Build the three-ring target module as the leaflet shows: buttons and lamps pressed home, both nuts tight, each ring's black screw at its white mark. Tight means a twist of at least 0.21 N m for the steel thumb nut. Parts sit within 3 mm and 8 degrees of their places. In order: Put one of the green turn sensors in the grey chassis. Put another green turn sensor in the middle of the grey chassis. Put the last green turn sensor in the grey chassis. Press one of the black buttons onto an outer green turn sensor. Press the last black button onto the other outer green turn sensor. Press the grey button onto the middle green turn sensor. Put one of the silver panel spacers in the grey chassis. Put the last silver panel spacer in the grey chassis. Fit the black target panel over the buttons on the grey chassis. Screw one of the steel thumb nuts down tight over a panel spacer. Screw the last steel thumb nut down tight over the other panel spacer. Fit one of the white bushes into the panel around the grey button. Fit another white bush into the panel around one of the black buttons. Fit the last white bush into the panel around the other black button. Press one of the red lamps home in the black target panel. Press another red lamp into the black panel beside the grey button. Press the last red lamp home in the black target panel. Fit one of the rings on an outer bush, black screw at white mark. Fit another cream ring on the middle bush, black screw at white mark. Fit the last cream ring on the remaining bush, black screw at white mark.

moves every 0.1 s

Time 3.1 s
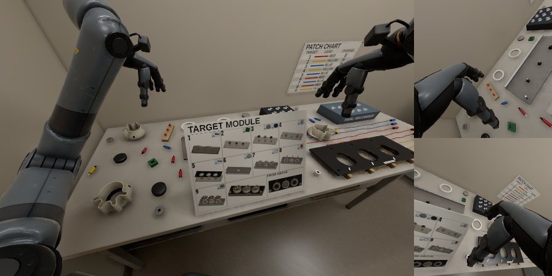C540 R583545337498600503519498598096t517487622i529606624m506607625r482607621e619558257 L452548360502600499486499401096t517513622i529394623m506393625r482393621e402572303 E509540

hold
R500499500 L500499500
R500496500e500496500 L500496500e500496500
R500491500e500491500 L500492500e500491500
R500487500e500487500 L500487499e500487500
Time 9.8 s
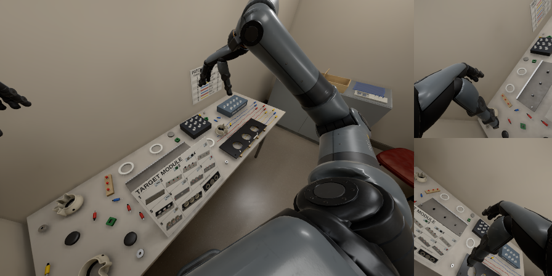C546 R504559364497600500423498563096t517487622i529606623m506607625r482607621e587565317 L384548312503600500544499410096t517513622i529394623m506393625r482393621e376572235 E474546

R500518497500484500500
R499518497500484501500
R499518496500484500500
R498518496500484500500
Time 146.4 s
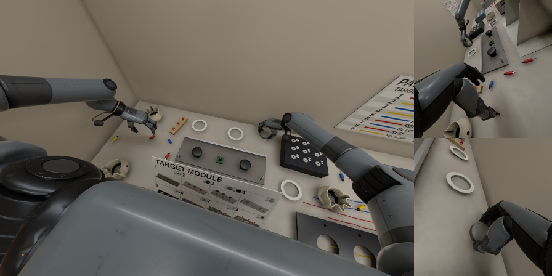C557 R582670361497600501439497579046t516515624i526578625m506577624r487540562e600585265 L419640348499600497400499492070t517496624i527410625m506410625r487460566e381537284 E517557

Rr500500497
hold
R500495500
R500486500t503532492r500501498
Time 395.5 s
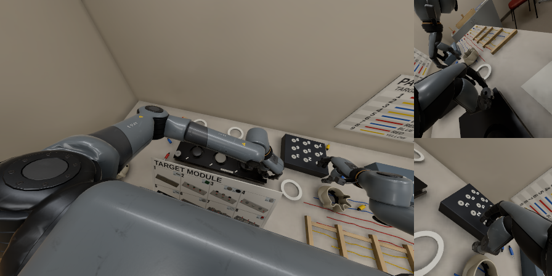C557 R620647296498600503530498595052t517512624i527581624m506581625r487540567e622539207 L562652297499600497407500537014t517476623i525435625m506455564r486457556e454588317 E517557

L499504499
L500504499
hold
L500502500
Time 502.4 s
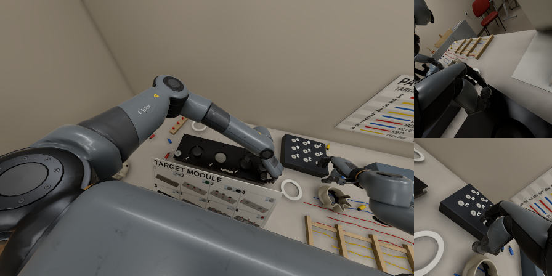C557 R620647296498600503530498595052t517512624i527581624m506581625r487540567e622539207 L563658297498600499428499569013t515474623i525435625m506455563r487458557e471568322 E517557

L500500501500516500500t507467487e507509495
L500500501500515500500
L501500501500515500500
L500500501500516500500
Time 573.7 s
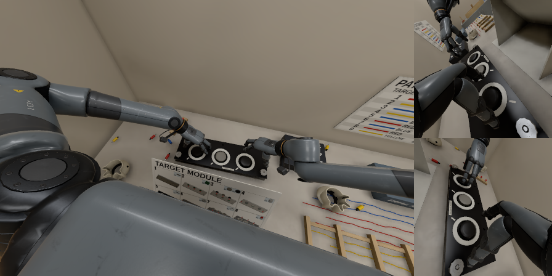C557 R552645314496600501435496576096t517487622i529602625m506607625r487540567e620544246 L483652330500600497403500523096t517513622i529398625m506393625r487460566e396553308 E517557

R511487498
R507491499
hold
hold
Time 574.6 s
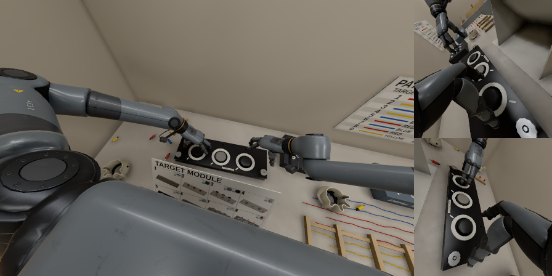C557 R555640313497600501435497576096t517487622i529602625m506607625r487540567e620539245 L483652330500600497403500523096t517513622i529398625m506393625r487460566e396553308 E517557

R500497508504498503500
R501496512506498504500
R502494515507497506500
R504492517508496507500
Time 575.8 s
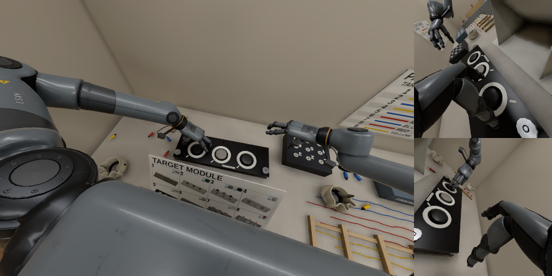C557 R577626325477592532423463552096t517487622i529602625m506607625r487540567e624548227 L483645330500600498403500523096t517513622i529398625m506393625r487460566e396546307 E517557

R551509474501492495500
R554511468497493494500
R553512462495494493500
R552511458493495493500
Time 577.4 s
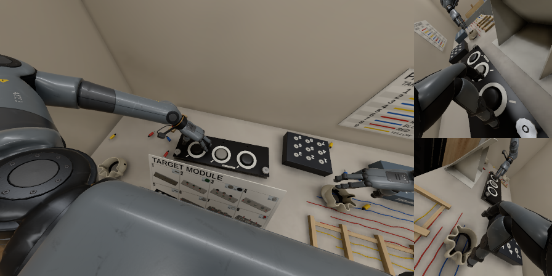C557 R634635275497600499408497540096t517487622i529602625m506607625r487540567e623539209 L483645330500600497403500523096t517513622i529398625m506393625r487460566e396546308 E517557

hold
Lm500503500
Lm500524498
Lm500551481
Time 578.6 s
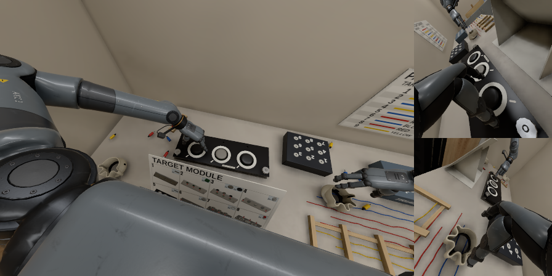C557 R634635275497600499408497540096t517487622i529602625m506607625r487540567e622539209 L482645331500600497402500522066t517511622i528401626m506456576r487460566e396546308 E517557

L481499521500495500500t499485501i499509499
L475499528500493500500t500487500
L473500531500492500500t500489500i500506499
L471501533500492501500t500488500i499510500
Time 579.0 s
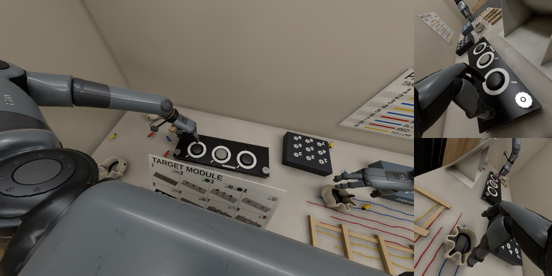C557 R634635275497600499408497540096t517487622i529602625m506607625r487540567e623539209 L472645342500600498401500512045t517495624i527411625m506457575r487460566e393546305 E517557

L470500534500492501500t500487500i499513500
L471499534500492500500t500489500i499512500e499500499
L471499534500492500500t500492500i499511500
L472499533500492501500t500494500i500505500
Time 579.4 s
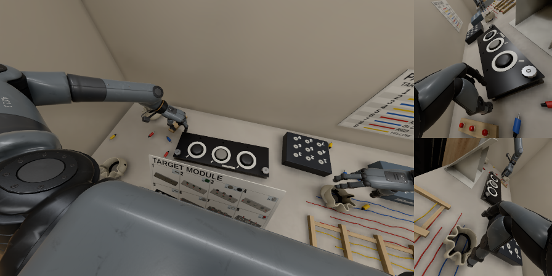C557 R634635275496600499408497540096t517487622i529602625m506607625r487540567e623539210 L459646357500600497400500500024t517481624i526426625m506457575r487460566e393547304 E517557

L473502530500493501500t500503500
L475505529500493500500t500492498i499512497m500500498r500500499
L480509523500494500500t500498500i500502500m500500499r500500501
L487513514t500491499i499507499r500500499
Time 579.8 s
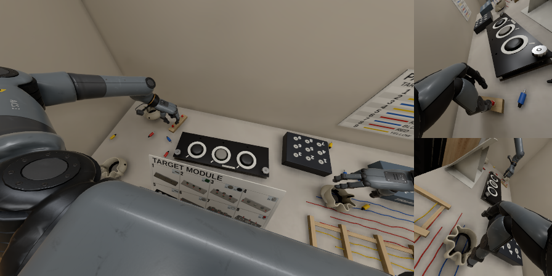C557 R634635275497600499408497540096t517487622i529602625m506607625r487540567e623539210 L449648369500600497401500490014t517476623i525435624m506457574r487460566e394551305 E517557

L494514507501498501500t500501501i501495502r500500501
L498514502m500500501e505505505
L499509500
L500503500i500498500
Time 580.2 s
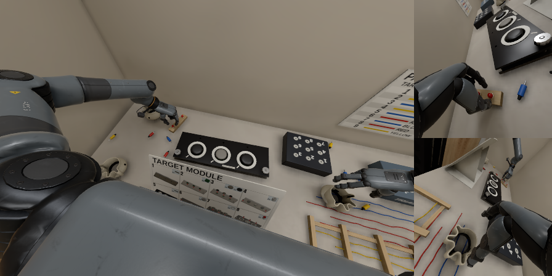C557 R634635275497600499408497540096t517487622i529602625m506607625r487540567e623539210 L447653371499600497401499488017t517477624i526431625m506457575r487460567e396554307 E517557

L500501499
hold
hold
L500500500
L501501500
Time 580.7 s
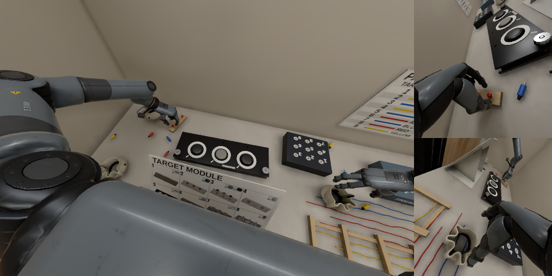C557 R634635275497600499408497540096t517487622i529602625m506607625r487540567e623539210 L447654371499600497401499488017t517477624i526430625m506457575r487460567e396554307 E517557

L501503501
L500504501
L500505500
L501505500
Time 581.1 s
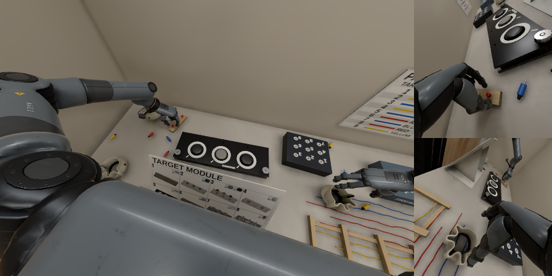C557 R634635275497600499408497540096t517487622i529602625m506607625r487540567e623539210 L447656371499600497401499488017t517477624i526430625m506457575r487460567e396555308 E517557

L501505500
L500505500
L500505500
L500504499500500499500
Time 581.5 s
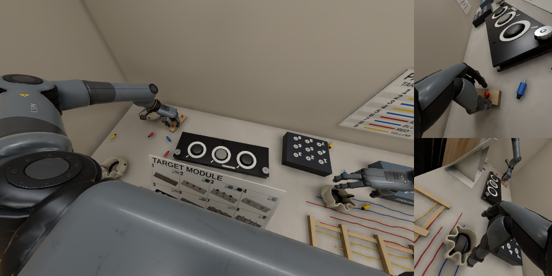C557 R634635275497600499408497540096t517487622i529602625m506607625r487540567e623539210 L448658371499600497401499488017t517477624i526430625m506457575r487460567e397557308 E517557

L500503500
L500502500
hold
hold
Lt500497500i500502500
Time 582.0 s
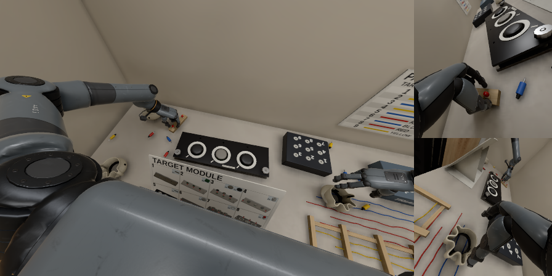C557 R634635275497600499408497540096t517487622i529602625m506607625r487540567e623539210 L448658371500600497401500488017t517477624i526430625m506457575r487460567e397558308 E517557

L500500500t500494500i500506500
Lt500494500
Lt500495500i500506500
Lt500495500i500506500
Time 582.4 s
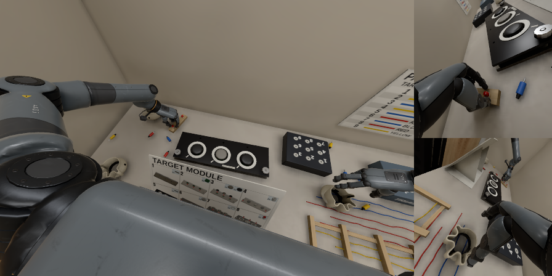C557 R634635275497600499408497540096t517487622i529602625m506607625r487540567e623539210 L448658371500600497401500488008t517471624i525436625m506457575r487460567e397558308 E517557

Lt500495500i500506500
Lt500495500i500506500
Li500507500
Lt500498499i500503499
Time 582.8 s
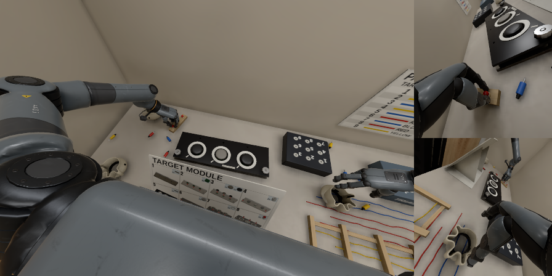C557 R634635275497600499408497540096t517487622i529602625m506607625r487540567e623539210 L448658371500600497401500488002t517468624i524442626m506457575r487460567e397558308 E517557

Lt501491497i499509496m500500498r500500498
Lt502483494i499515493m500500497r500500497
Lt503480493i499518492
Lm500500497r500500497
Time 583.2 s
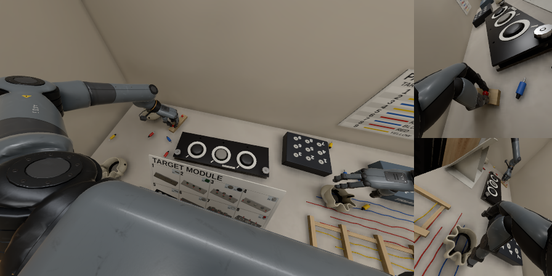C557 R634635275497600499408497540096t517487622i529602625m506607625r487540567e623539210 L448659371500600497401500488000t515465623i524443625m506457572r487460564e397558308 E517557

Lm500500497r500500497
Lm500500497r500500497
Lm500500497r500500497
hold
Lt506483494m500500497r500500497
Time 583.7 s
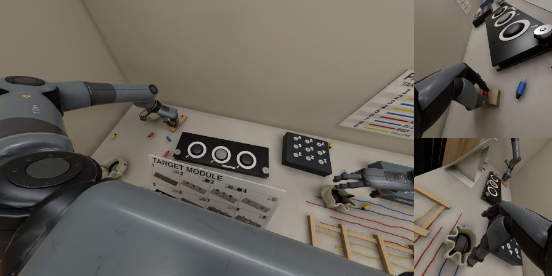C557 R634635275497600499408497540096t517487622i529602625m506607625r487540567e623539210 L448659371500600497401500488000t514465623i524443625m506456568r487460560e397558308 E517557

hold
Lm500500497r500499498
hold
hold
L500499500m500499499r500499499
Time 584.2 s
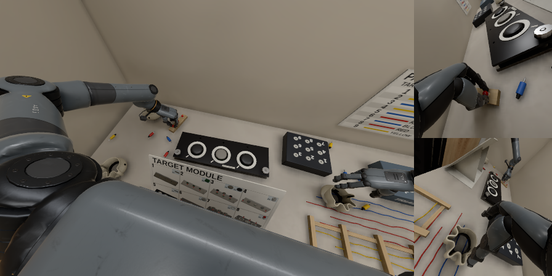C557 R634635275497600499408497540096t517487622i529602625m506607625r487540567e623539210 L448658371500600497401500488000t515465623i524443625m506456565r487459558e397558308 E517557

L500498500
L500496501
L500494501
L500493500
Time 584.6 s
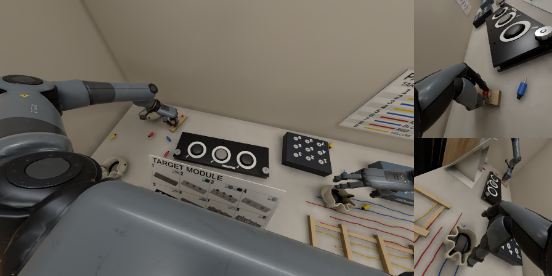C557 R634635275497600499408497540096t517487622i529602625m506607625r487540567e623539210 L448657371500600497401500488000t515465623i524443625m506455564r487458557e397557308 E517557

L500494500
L500494500
L500494500
L500495500t507483494i499518492r500499499
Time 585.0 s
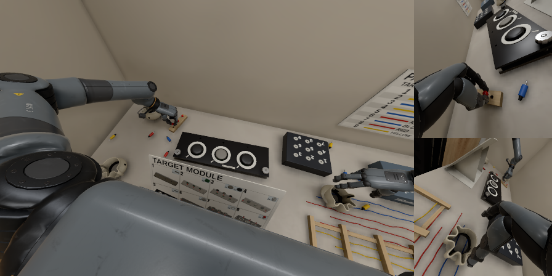C557 R634635275497600499408497540096t517487622i529602625m506607625r487540567e623539210 L448654371500600498401500488000t515465623i524443625m506455564r487458557e396555307 E517557

L500495499
L500494499
L500494500
L500495500
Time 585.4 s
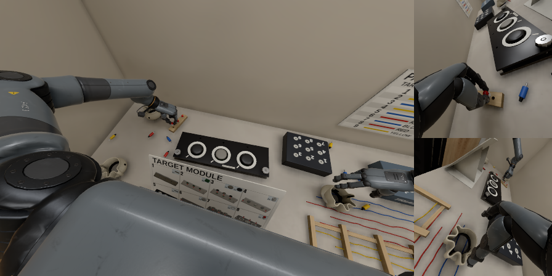C557 R634635275497600499408497540096t517487622i529602625m506607625r487540567e623539210 L448652371500600497401500488000t516465623i524443625m506455564r486457556e395554307 E517557

L500495500
L500494500
L500495500
hold
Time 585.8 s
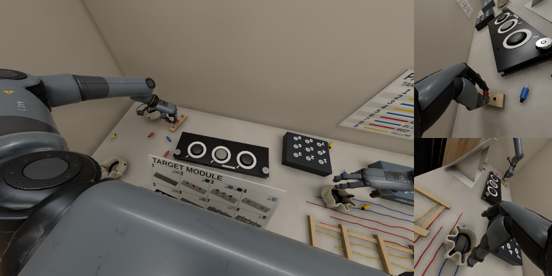C557 R634635275497600499408497540096t517487622i529602625m506607625r487540567e623539210 L448650371500600497401500488000t516465623i524443625m506455564r486457556e395553306 E517557

hold
hold
L506493497
L513487493
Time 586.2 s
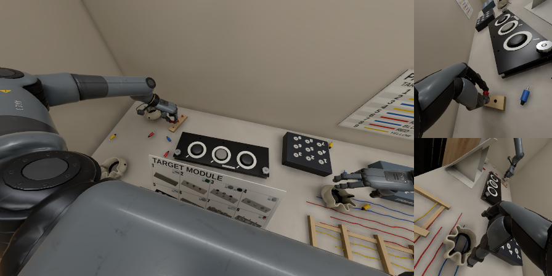C557 R634635275497600499408497540096t517487622i529602625m506607625r487540567e623539209 L450647370500600498401500488000t516465623i524443625m506455564r486457556e395552306 E517557

L524486489e501487501
L533489487500501500500
L539493486500502500500
L541497485
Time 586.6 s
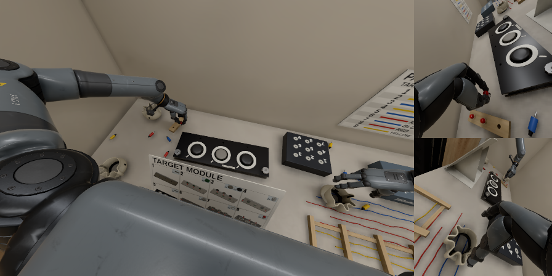C557 R634635275497600499408497540096t517487622i529602625m506607625r487540567e623539210 L464644365500600497401499490000t516465623i524443625m506455564r486457556e396548307 E517557

L541498485500501500500
L542498484500502500500e515496513
L542499484500502500500
L543500484500502500500
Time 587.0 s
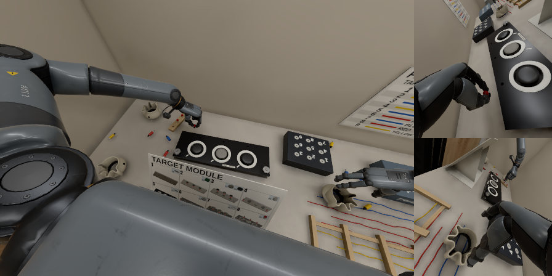C557 R634633275497600499408497540096t517487622i529602625m506607625r487540567e622538209 L483641358499600497400499492000t517465623i524443625m506455564r486457556e402545312 E517557

L543500485
L543500486500501500500e525497517
L543500487500502500500
L544500486
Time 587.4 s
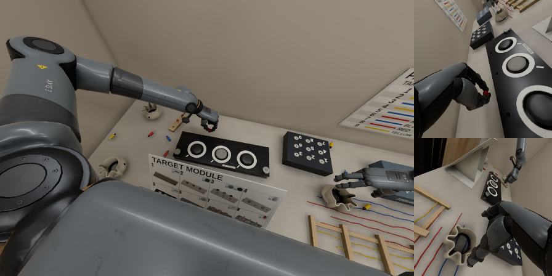C557 R634634275497600499408497540096t517487622i529602625m506607625r487540567e622539209 L502642352499600497400499495000t517465623i524443625m506455564r486457556e412545319 E517557

L543500486500501500500
L543499486
L542499486501501499500
L541500485501502499500
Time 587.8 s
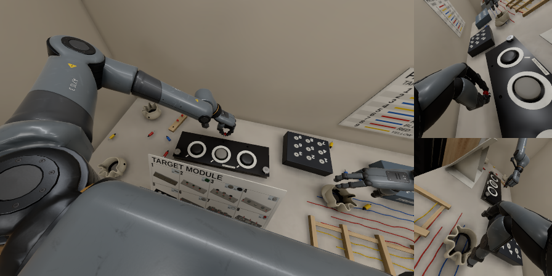C557 R634634275497600499408497540096t517487622i529602625m506607625r487540567e622539209 L521642345499600497400499497000t517465623i524443625m506455564r486457556e424547325 E517557

L541501485500502499500
L542500486
L541500487500501500500e532508506
Re500499501 L540500487500502500500
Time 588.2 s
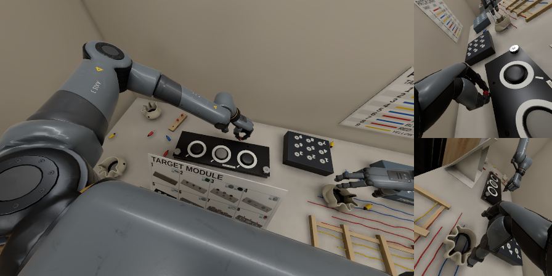C557 R634633275497600499408497540096t517487622i529602625m506607625r487540567e622538209 L540641339499600497400499499000t517465623i524443625m506455564r486457556e438550328 E517557

L533502488
L525504491
L513509494
L505509498
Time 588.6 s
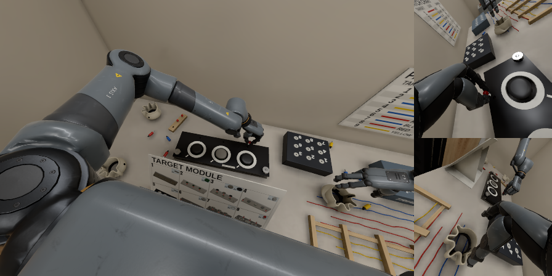C557 R634634275496600499408497540096t517487622i529602625m506607625r487540567e622539210 L549645335499600497400499500000t517465623i524443625m506455564r486457556e447555328 E517557

L500507500
hold
hold
L500500499
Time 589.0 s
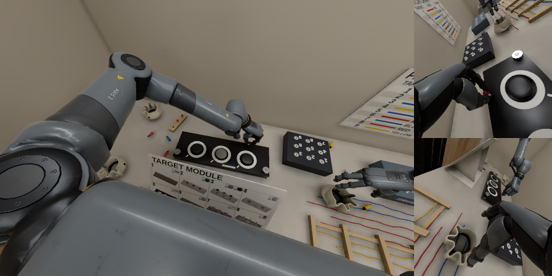C557 R634634275497600499408497540096t517487622i529602625m506607625r487540567e622539209 L549646335499600497400499500000t517465623i524443625m506455564r486457556e448557328 E517557

hold
hold
L499500499
L499501499
L499502498
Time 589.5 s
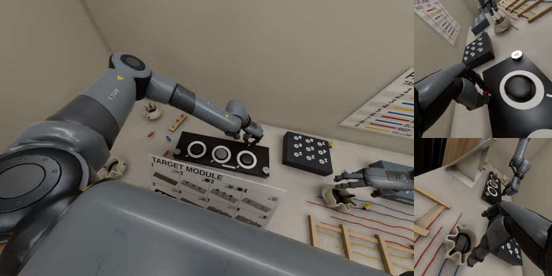C557 R634634275497600499408497540096t517487622i529602625m506607625r487540567e622539209 L549646335499600497400499500000t517465623i524443625m506455564r486457556e447557328 E517557

L499502498
L499502499
L499502500
L500502500
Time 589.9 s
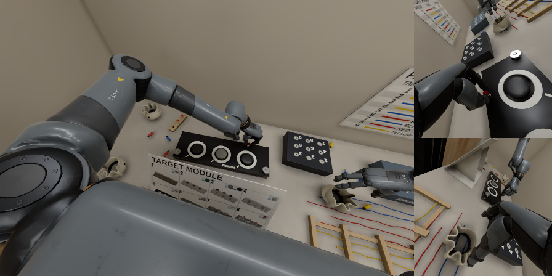C557 R634634275497600499408497540096t517487622i529602625m506607625r487540567e622539209 L548647335499600497400499500000t517465623i524443625m506455564r486457556e447558328 E517557

L500502500
hold
L500501499
L500502499
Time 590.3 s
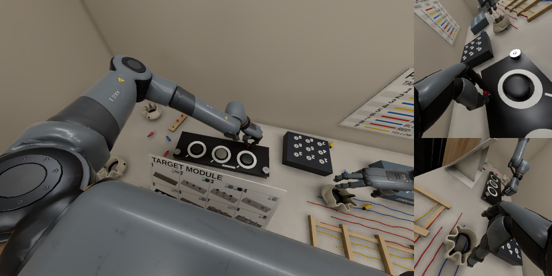C557 R634634275497600499408497540096t517487622i529602625m506607625r487540567e622539209 L549648334499600497400499500000t517465623i524443625m506455564r486457556e447558328 E517557

hold
L499501500
L499502500
hold
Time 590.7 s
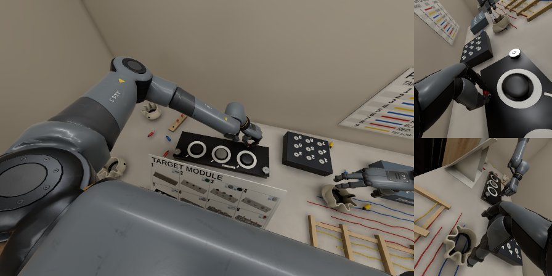C557 R634634275497600499408497540096t517487622i529602625m506607625r487540567e622539209 L548649334499600497400499500000t517465623i524443625m506455564r486457556e447559328 E517557

L500501500
L500501500
L500502500
L500502500
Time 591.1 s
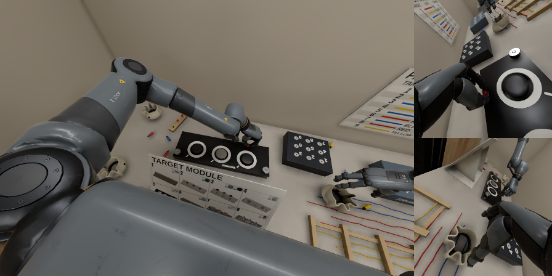C557 R634634275497600499408497540096t517487622i529602625m506607625r487540567e622539209 L548650334499600497400499500000t517465623i524443625m506455564r486457556e447559328 E517557

L500502500
hold
L500501500
L500502500
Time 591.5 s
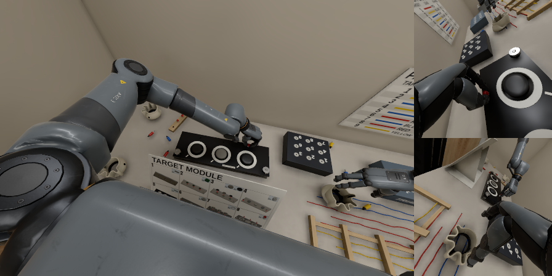C557 R634634275497600499408497540096t517487622i529602625m506607625r487540567e622539209 L549650334499600497400499500000t517465623i524443625m506455564r486457556e448560328 E517557

L500503499
hold
L499501500
L499501500
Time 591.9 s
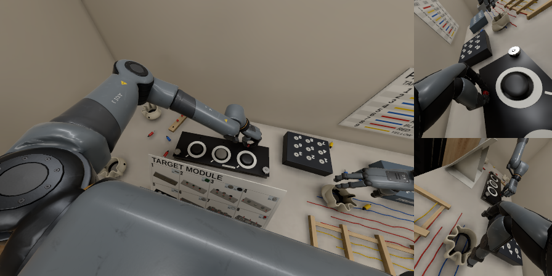C557 R634634275497600499408497540096t517487622i529602625m506607625r487540567e622539209 L549651334499600497400499500000t517465623i524443625m506455564r486457556e448561328 E517557

L500502500
L500502500
L499502499
L499502499
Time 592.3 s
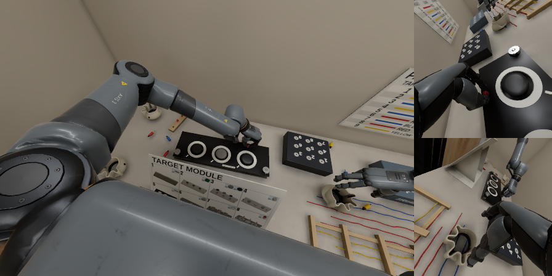C557 R634634275497600499408497540096t517487622i529602625m506607625r487540567e622539210 L549652334499600497400499500000t517465623i524443625m506455564r486457556e448561328 E517557

hold
L500500500
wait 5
L500501499
L500502499
hold
hold
L500501500
L499499499
L499498499
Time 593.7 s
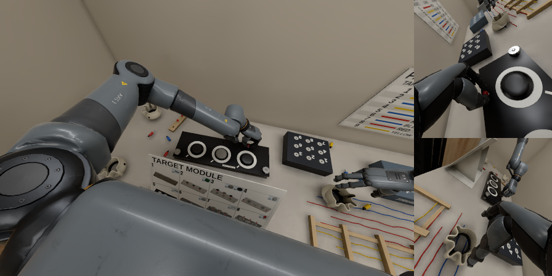C557 R634634275497600499408497540096t517487622i529602625m506607625r487540567e622539209 L549651334499600497400499500000t517465623i524443625m506455564r486457556e448561328 E517557

L499497499
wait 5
L499499499
hold
hold
